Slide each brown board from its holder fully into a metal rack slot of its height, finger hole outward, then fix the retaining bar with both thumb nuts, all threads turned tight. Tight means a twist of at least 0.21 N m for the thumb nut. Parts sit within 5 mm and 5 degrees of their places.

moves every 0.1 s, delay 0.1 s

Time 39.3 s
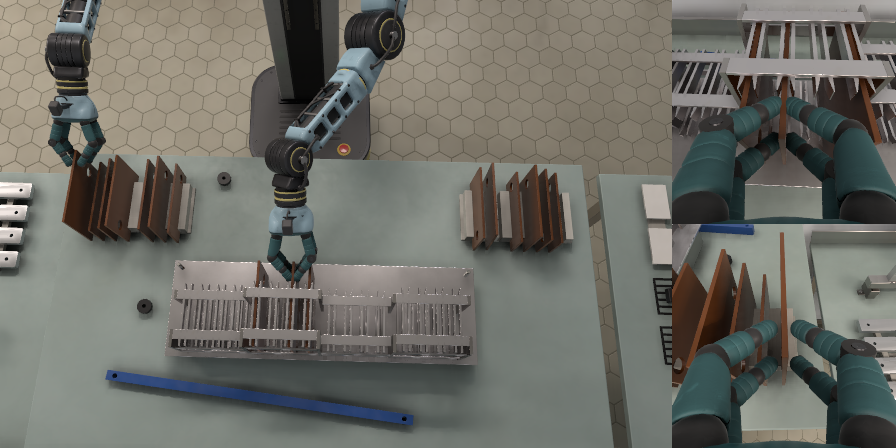C572 R362783377495557418400498505005t519490631i519511631m481511631r481488631e367764498 L479773312501557418400502500000t518507630i519491631m481491631r481507630e519742423

Rt500505500i500494500m500495500r500504500 Lt500504500i500496500m500496500r500504500
Rt499500500i500499500m500494500r500504501 Lt500510501i500492500m500492500r500510500
R501499500t500500499m500500499r500502500 Lt500511501i500490500m500491500r500511500
Rt500511495i500483492m500485492r500514493 Lt500507501i500489501m500494500r500507500
Rt500521489i500470481m500472482r500528482 Li500489501m500495500
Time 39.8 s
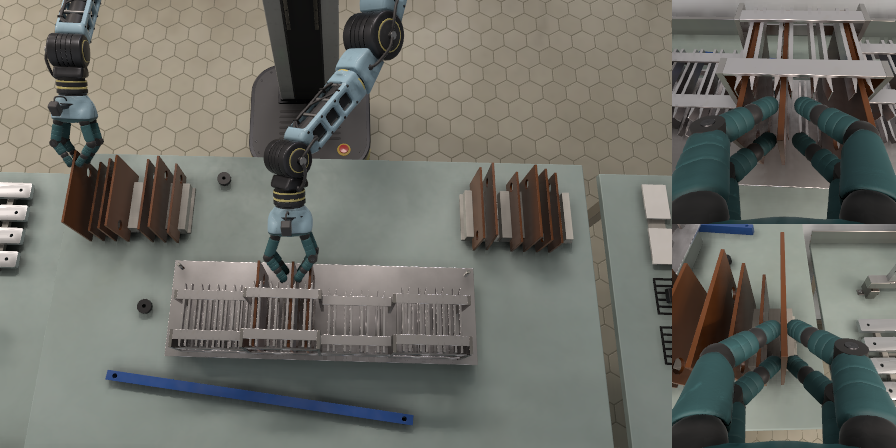C572 R361783377495557418400498505001t519492631i519509632m481508631r481491631e367764498 L478773312501557418400502500015t518518631i519486630m481484630r481518631e518742423

Rt500526484i500462471m500463472r500536473 Li500489501m500495500
R502499501 Li500489502m500495501
R502494500 L504500505i500489502m500495501
R503487498 L505499512i500489503
R503473494 L505496525500501501500m500496501e526524505
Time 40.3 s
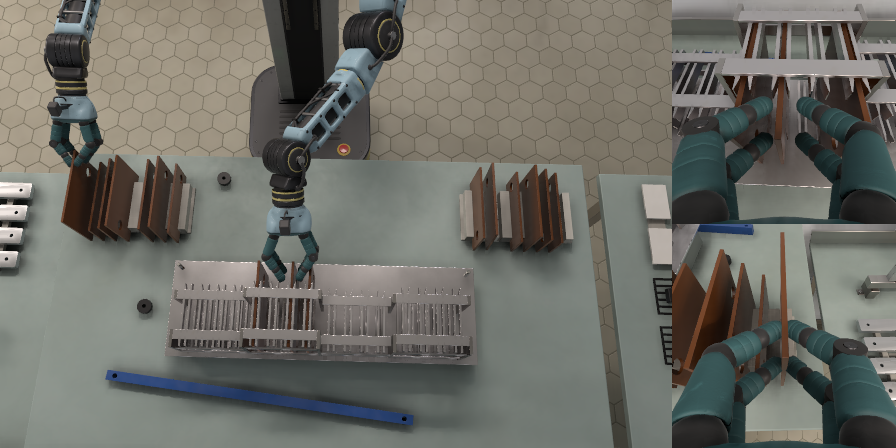C572 R361782376495557418400498505000t519493630i519508631m481507631r481493630e367764497 L478773313501557418400502500020t518518631i519482630m481480631r481518631e520743423

R502458490 L506492543500502502500i500491502m500499500e538535511
R501443483 L513488556i500492502m500502500e547538516
R499432476 L524483562501502502500
R501430473e474466456 L536477562501502501500i500503500
R507437474e477464458 L545472560501502501500i500507499
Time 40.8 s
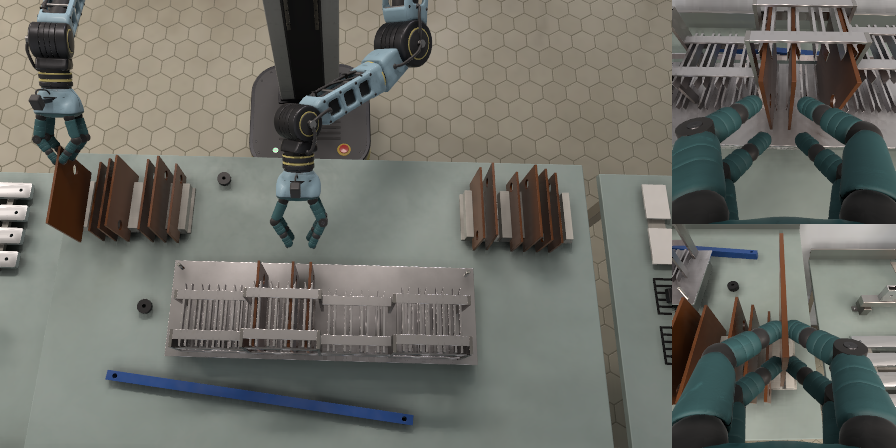C572 R362761368495558418400498504000t519493630i519508631m481507631r481493630e359756485 L484767333498557418400500502028t518519631i519474632m481481631r481518631e539758430

R521451479 L549468559500503500500i500507499
R539467486 L551466559500503500500i500505499
R558482492 L552466559501504499500e554502525
R572492494 L552466559501504499500e553497526
R581497495499500500500 L550469558501505499500e551494529
